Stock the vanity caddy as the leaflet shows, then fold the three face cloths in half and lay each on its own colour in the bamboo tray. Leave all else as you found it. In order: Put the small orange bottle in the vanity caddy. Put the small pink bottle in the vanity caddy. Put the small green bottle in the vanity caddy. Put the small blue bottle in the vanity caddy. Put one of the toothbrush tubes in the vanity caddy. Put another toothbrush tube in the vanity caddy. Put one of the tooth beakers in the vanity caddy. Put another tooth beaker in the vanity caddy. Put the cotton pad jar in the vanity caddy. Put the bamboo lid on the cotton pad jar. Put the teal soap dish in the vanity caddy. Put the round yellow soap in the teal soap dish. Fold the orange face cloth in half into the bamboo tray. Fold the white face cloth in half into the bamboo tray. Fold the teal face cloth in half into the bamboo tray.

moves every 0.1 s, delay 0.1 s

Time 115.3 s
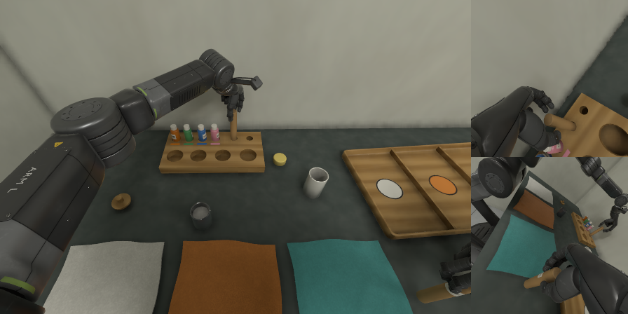C548 R608606273500600502406499535016t515529624i523560625m506562625r491540562l479539556e631549189 L501602399498600497468496405043t514483624i524424625m506424625r490460566l479461560e444554315 E503546

R499488500t501515496m500493497r500500497l500500498
R499496500499500500500r500500497l500500498
R499499500i498492497m499492497l500501498 L499500500
Rt502516495r499501498l500501498
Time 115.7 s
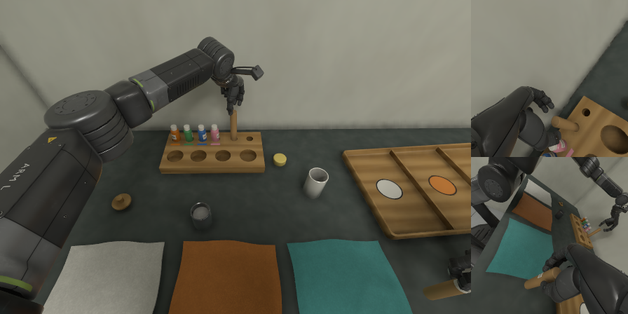C548 R608603273500600501406499535016t515529624i524559625m506562625r491540559l479540553e631549190 L501599399498600497468496405043t514483624i524424625m506424625r490460566l479461560e444553315 E503546

L502498496500502500500t501505500i500494500m500494500
R499497499t502517495r499501499l500501499 L508496488500504500500t501511500i500488500m500488500
R499494500r500501499l500501499 L517495479500506499500t500516500i500484500m500484500
R499492500i499491497 L525496471500508499500t500513500i500487500m500487500
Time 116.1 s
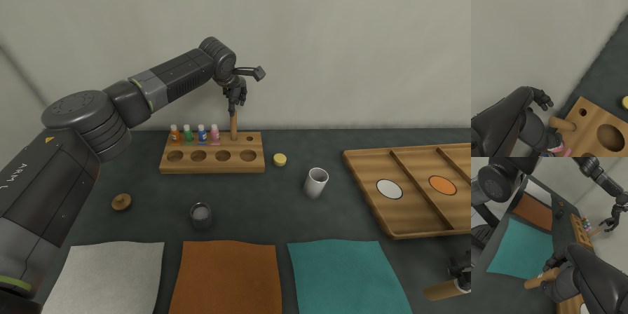C548 R608602273500600501406500535016t515530624i523559625m506561625r490541557l478541552e631549190 L505598395498600497463496407064t515493624i524413625m506414625r490460566l479461560e443553315 E503546

R499492500t502518494m500491496r500501499 L530497468500510498500
R499492500r500501499 L532497468500511498500e500499500
R499492500 L533498469500511498500e504498500
R498492500 L534498469500510499500
